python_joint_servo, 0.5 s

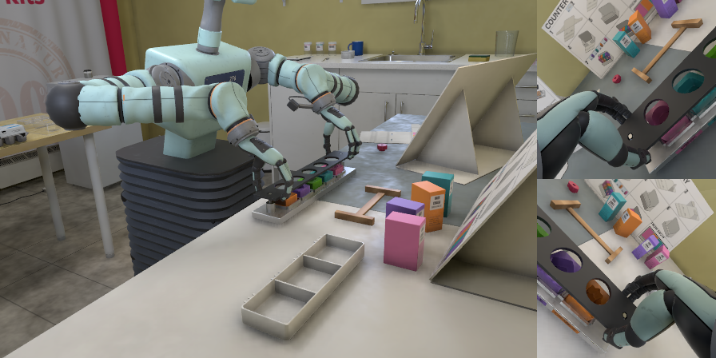R joints 43 93 -25 125 83 -75 78, 516 -337 57, 0 0 -100, 100 -5 0, 49, tips 13 9 104, 20 70 105, 5 70 105. L joints 88 27 -57 105 85 -127 124, 531 -38 59, -1 0 -100, -100 6 1, 49, tips 13 -8 105, 20 -70 105, 6 -70 105. Torso joints 130. Base. Camera 975 -1047 384, -52 79 -33, 84 53 -5
right.servo_j([0.743, 1.623, -0.441, 2.179, 1.450, -1.316, 1.355])
right.gripper.move(0.049)
right.move_thumb(0.013, 0.009, 0.104)
right.move_index(0.020, 0.070, 0.105)
right.move_middle(0.005, 0.070, 0.105)
left.servo_j([1.530, 0.469, -0.999, 1.834, 1.483, -2.210, 2.164])
left.gripper.move(0.049)
left.move_thumb(0.013, -0.008, 0.105)
left.move_index(0.020, -0.070, 0.105)
left.move_middle(0.006, -0.070, 0.105)
torso.move(0.130)
base.move(0.000, 0.000, 0.000)

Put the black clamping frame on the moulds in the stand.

right.servo_j([0.745, 1.615, -0.444, 2.174, 1.446, -1.318, 1.353])
right.gripper.move(0.034)
right.move_thumb(0.014, 0.027, 0.102)
right.move_index(0.020, 0.062, 0.105)
right.move_middle(0.005, 0.060, 0.103)
left.servo_j([1.527, 0.468, -0.999, 1.831, 1.477, -2.204, 2.156])
left.gripper.move(0.034)
left.move_thumb(0.014, -0.027, 0.103)
left.move_index(0.019, -0.060, 0.104)
left.move_middle(0.006, -0.061, 0.104)
